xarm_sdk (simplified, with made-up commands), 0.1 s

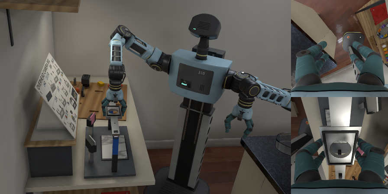R 471 -291 246, -1 -2 -100, 60 -80 1, 72, tips 19 -43 131, 19 46 131, -19 46 131, -19 -43 131. L 361 300 300, 0 0 -100, 0 -100 0, 60, tips 19 38 131, 19 -38 131, -19 -37 131, -19 38 131. Base. Camera 1510 353 978, -81 -37 -46, -46 89 9
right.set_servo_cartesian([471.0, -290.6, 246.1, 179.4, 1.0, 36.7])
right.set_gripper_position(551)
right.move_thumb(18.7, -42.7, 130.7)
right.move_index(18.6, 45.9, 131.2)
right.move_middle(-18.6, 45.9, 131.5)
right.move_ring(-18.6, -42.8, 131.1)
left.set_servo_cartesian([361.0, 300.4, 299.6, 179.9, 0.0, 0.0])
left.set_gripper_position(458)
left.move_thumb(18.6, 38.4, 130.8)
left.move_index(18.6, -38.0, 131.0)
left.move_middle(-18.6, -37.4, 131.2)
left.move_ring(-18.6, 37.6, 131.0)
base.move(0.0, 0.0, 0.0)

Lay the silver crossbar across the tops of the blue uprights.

right.set_servo_cartesian([471.2, -290.1, 244.6, 179.3, 1.0, 36.7])
right.set_gripper_position(440)
right.move_thumb(18.7, -7.8, 123.0)
right.move_index(18.6, -8.2, 114.2)
right.move_middle(-18.6, -7.1, 115.4)
right.move_ring(-18.6, 9.2, 112.8)
left.set_servo_cartesian([360.6, 300.5, 299.7, 179.9, 0.0, 0.0])
left.set_gripper_position(459)
left.move_thumb(18.6, 38.7, 130.8)
left.move_index(18.6, -37.3, 130.5)
left.move_middle(-18.6, -37.7, 131.2)
left.move_ring(-18.6, 38.0, 131.0)
